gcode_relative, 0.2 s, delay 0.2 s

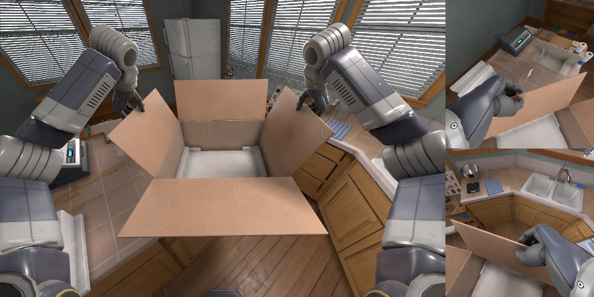R 630 -277 1453, 46 28 -84, 2 -95 -31, 0, tips 15 49 122, 21 63 124, 4 63 125, -13 63 121, -28 84 109. L 622 294 1450, 47 -26 -84, 2 -95 31, 8, tips 16 -53 121, 21 -84 128, 4 -67 125, -13 -78 122, -28 -81 110. Base. Head 0 41. Camera 120 2 1706, 75 0 -66, 0 -100 0

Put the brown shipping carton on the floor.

T1 G91 G1 X0.9 Y-0.6 Z-0.5
T2 G91 G1 X0.9 Y-0.6 Z-0.2 A0.0 B0.0 C0.0 S0.0
M100 (base) -2.1 0.3 -0.5
